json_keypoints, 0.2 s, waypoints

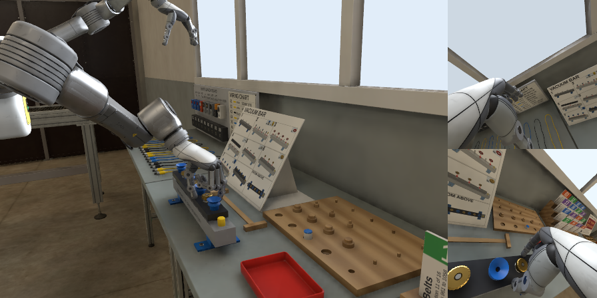R 476 -523 92, 0 1 -100, 64 -77 -1, 32, tips 13 18 134, 17 84 136, 7 47 80, -11 43 71. L 673 -30 506, 0 0 -100, -100 0 0, 104, tips 9 10 133, 25 -112 135, 6 -113 135, -11 -113 131. Camera 85 -1242 415, 51 82 -24, 84 -54 -5
{"right": {"points": [475.4, -524.1, 211.8, 459.2, -503.0, 92.0, 492.0, -542.8, 91.6], "thumb": [13.2, 17.6, 133.9], "index": [16.6, 83.9, 135.6], "middle": [6.9, 47.0, 80.2], "ring": [-10.8, 43.4, 71.2]}, "left": {"points": [673.4, -30.0, 626.0, 611.4, -29.7, 506.1, 735.1, -29.7, 505.9], "thumb": [8.8, 9.9, 133.1], "index": [24.9, -112.5, 134.8], "middle": [6.5, -112.6, 135.3], "ring": [-11.4, -113.2, 131.3]}}

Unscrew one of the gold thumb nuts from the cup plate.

{"right": {"points": [475.9, -523.5, 212.4, 458.8, -503.1, 92.4, 494.0, -543.0, 92.4], "thumb": [13.4, 16.7, 133.9], "index": [16.6, 84.5, 135.6], "middle": [6.9, 47.1, 79.6], "ring": [-10.7, 43.4, 71.3]}, "left": {"points": [673.8, -29.8, 625.8, 611.8, -29.6, 506.0, 735.5, -29.6, 505.7]}}
